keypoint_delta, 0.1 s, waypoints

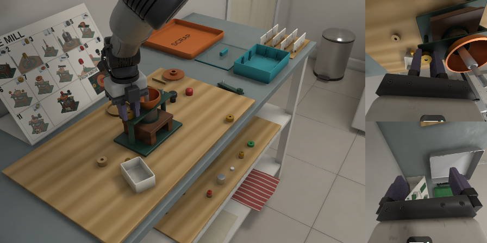R -496 301 600, 0 100 0, 85 0 -53, 94. L -141 542 761, 0 100 1, 85 0 52, 22. Base. Camera 1526, 0 60 80, 100 0 0

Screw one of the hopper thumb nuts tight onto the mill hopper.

R500501500 L498500500505500503495500497 B500500500
